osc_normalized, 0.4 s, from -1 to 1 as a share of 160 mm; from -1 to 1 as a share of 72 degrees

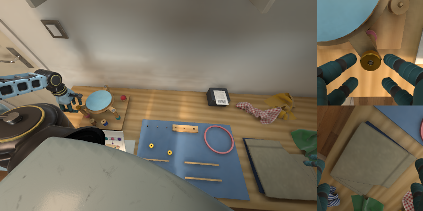R 378 -439 283, 0 0 -100, 50 87 0, 112, tips 19 -66 131, 19 66 131, -19 66 131, -19 -66 131. L 202 622 139, -4 8 -100, -91 -41 1, 33, tips 18 25 131, 19 -25 131, -19 -24 131, -19 24 131. Base. Head 29 57. Camera 113 34 716, 47 26 -84, 48 -88 0

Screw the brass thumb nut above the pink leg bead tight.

[0.000, 0.000, 0.000, 0.000, 0.000, 0.000, -1.00, 0.000, 0.000, 0.000, 0.000, 0.000, 0.000, 0.000, 0.000, 0.000, 0.000, 0.000, 0.000, 0.008, 0.001, 0.007, 0.000, 0.001, -0.074, 0.40, 0.000, 0.000, 0.000, 0.000, 0.000, 0.000, 0.000, 0.000, 0.000, 0.000, 0.000, 0.000, 0.000, 0.000, 0.000, 0.000, 0.000]
